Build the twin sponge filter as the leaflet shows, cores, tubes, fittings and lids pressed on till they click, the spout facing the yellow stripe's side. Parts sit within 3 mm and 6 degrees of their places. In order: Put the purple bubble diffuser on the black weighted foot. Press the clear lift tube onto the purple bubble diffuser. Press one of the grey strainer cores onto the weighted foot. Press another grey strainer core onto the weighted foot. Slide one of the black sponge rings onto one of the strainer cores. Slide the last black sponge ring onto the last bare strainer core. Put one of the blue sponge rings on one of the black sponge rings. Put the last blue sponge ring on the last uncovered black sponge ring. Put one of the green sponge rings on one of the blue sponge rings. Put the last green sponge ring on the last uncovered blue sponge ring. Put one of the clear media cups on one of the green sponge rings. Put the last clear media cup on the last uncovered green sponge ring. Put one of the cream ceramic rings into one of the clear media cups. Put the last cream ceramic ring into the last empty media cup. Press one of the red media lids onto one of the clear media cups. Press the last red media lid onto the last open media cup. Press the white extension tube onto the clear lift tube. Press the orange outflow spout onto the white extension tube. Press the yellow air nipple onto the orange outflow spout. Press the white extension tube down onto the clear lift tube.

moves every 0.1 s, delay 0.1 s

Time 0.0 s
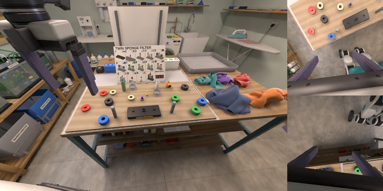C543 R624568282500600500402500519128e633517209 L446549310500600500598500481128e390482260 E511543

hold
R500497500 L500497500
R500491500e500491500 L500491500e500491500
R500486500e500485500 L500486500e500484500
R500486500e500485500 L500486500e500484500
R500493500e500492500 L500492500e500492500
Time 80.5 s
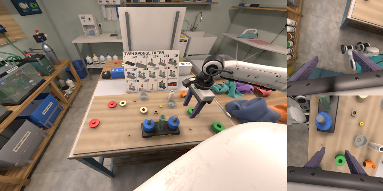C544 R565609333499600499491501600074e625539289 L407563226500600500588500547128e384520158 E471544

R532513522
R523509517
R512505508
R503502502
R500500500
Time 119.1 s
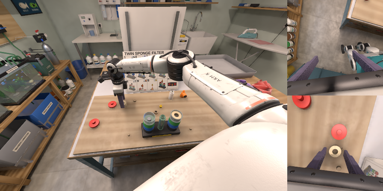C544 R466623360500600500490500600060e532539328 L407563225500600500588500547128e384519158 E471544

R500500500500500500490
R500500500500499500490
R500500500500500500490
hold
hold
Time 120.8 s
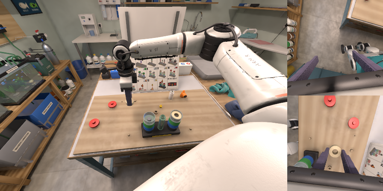C544 R483597340499600501491499600045e558521330 L407563225500600500588500547128e384519158 E471544

R530475465e530487493
R531477465
R532483464
R532490464
R523501473
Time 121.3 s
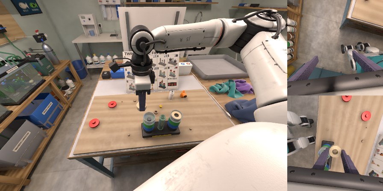C544 R498585323499600501491499600045e576515326 L407563225500600500588500547128e384519158 E471544

R513511485
R506510493
hold
hold
hold
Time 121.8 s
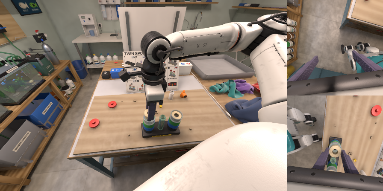C544 R507587313500600500491500600045e582516324 L407563225500600500588500547128e384519158 E471544

hold
R500503500
R500506500
R500509500
R500510500
R500509500
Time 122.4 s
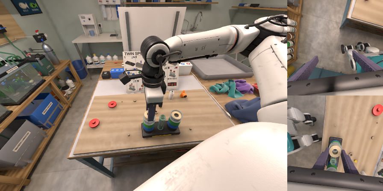C544 R507590313500600500491500600045e581517325 L407563225500600500588500547128e384519158 E471544

R500508500
R500505500
hold
hold
R500500500500500500519
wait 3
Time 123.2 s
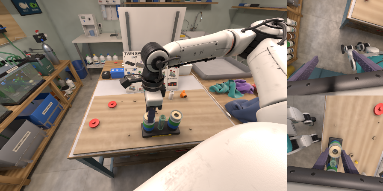C544 R507593313500600500491500600045e581519325 L407563225500600500588500547128e384519158 E471544

hold
hold
hold
hold
R497488503500500500510e498490498
R491477507e493486499
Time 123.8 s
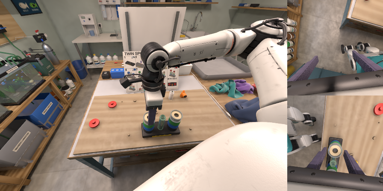C544 R507592313500600500491500600064e581519325 L407563225500600500588500547128e384519158 E471544

R477486517e480494505
R465503526e466500509
R460514530e461503509
R459518530
R460521530
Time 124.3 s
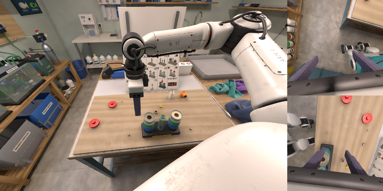C544 R491590325500600499491501600074e568516328 L407563225500600500588500547128e384519158 E471544

R461523530
R461524529
R461523529
R461523530
R461523530
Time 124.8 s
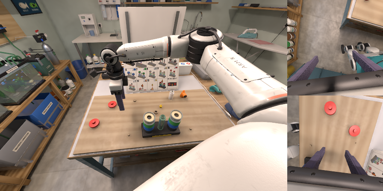C544 R470603341501600499491501600074e545524330 L407563225500600500588500547128e384519158 E471544

R462523529
R463522527
R469518523
R477514518
R487508510
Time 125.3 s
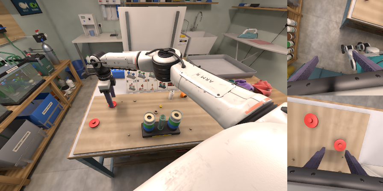C544 R451614355500600499491501600074e519535323 L407563225500600500588500547128e384519158 E471544

hold
hold
R500500502
hold
hold
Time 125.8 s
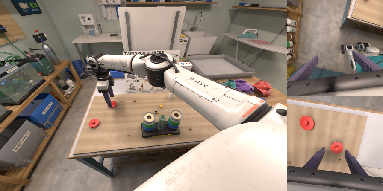C544 R449615357500600500491500600074e513538319 L407563225500600500588500547128e384519158 E471544

R498512503
R496523506
R497525504
R499520502500499500460
R500512501501499500460
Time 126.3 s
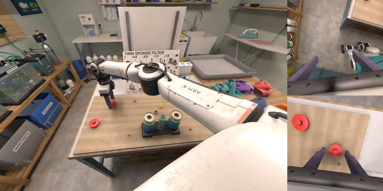C544 R448624359500600499491500600074e508543315 L407563225500600500588500547128e384519158 E471544

R500505500501500500460
hold
hold
R500499500500500500460
R500500500500500500490
R500500500500500500490
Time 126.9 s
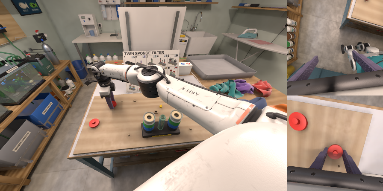C544 R448626359500600500490500600054e507545314 L407563225500600500588500547128e384519158 E471544

R500500500500500500490
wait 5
R501486499
R504473498
R513473494
R522480489
R527482488
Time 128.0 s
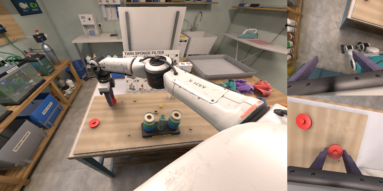C544 R451617358500600501490499600054e516539321 L407563226500600500588500547128e384519158 E471544

R533481485
R539479481e548477515
R543478479
R544478479
R544479479
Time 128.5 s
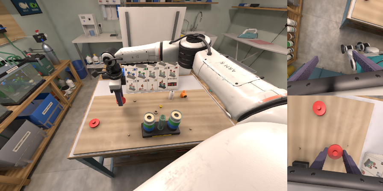C544 R470606349499600502490498600054e542527330 L407563226500600500588500547128e384520158 E471544

R543479480
R543479480
R543478480
R544479480
R544481479
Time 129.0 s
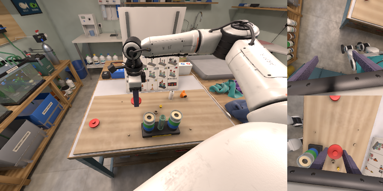C544 R491595339499600501490499600054e569520329 L407563226500600500588500547128e384520158 E471544

R545486479e543496485
R547491478e544500482
R548495478e545505479
R548496478
R547496478
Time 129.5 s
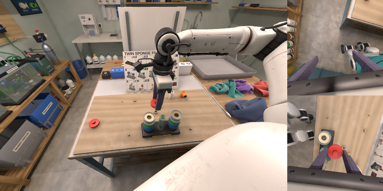C544 R519587326499600501490499600054e594520319 L407563226500600500588500547128e384520158 E471544

R545497479
R534505485
R520513491
R509511496
hold
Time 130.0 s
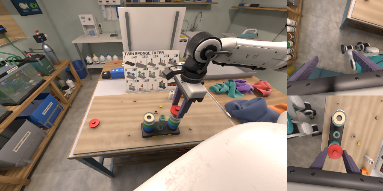C544 R538589316499600501490499600054e613528306 L407563226500600500588500547128e384520158 E471544

hold
R500503500
R500506500
R500507500
R500506500
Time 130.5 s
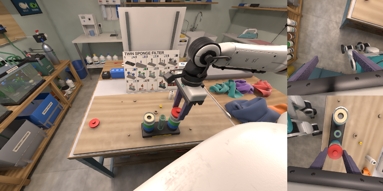C544 R539591316500600500490500600054e613529305 L407563225500600500588500547128e384520158 E471544

R500506500
R500507500
R500506500
hold
hold
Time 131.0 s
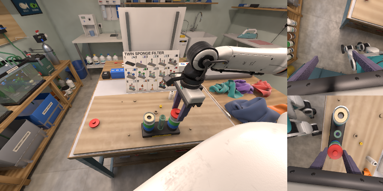C544 R539593316500600501490499600054e613530306 L407563226500600500588500547128e384520158 E471544

R500506500499500500520
hold
hold
hold
hold
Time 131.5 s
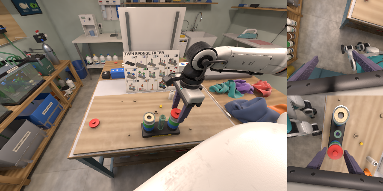C544 R539594316500600500490500600074e613530306 L407563226500600500588500547128e384520158 E471544

hold
hold
hold
hold
R500484500
R497471500
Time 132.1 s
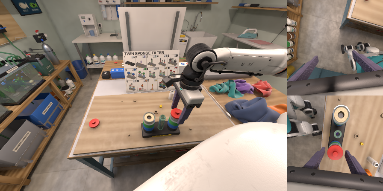C544 R539594316500600500490500600074e613530305 L407563225500600500588500547128e384519158 E471544

R479475501
R461486503e464474529
R450498504
R447505504
R446508503
